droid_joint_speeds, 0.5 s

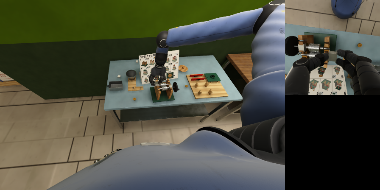R joints 94 46 -112 115 -71 -6 71, 656 -249 218, 0 0 -100, 6 100 0, 21, tips 0 -22 177, 15 22 178, -15 21 178. Torso joints 934. Base. Camera 126 -22 902, 53 -11 -84, -20 -98 0

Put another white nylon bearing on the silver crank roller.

[-0.06, 0.06, -0.05, -0.05, 0.07, -0.06, -0.10, 0.96, 0.000, 0.000, 0.000, 0.000, 0.000, 0.000, 0.000, 0.000, 0.000, 0.003, 0.000, 0.000, 0.000]
